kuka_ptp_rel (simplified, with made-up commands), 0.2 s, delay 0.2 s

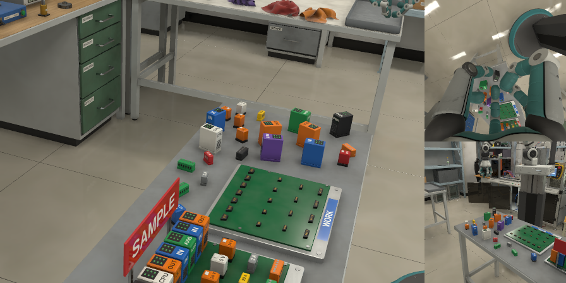R joints 44 18 120 0 42 -134, 382 -312 313, 0 0 -100, 0 100 0, 19, tips 0 -20 145, 26 -8 109, 9 13 134, -10 14 135, -25 -8 108. Torso joints 861. Base. Camera 814 1348 685, 3 -89 -46, -99 -8 8

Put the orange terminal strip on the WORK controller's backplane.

PTP_REL {A1 0.01, A2 -0.18, A3 0.00, A4 0.00, A5 0.18, A6 -0.01}
GRIP(27.4)
SET_middle({middle_x 1.4, middle_y 1.9, middle_z 2.2})
SET_ring({ring_x -1.5, ring_y 2.0, ring_z 2.3})
SET_torso({t1 -17.1})
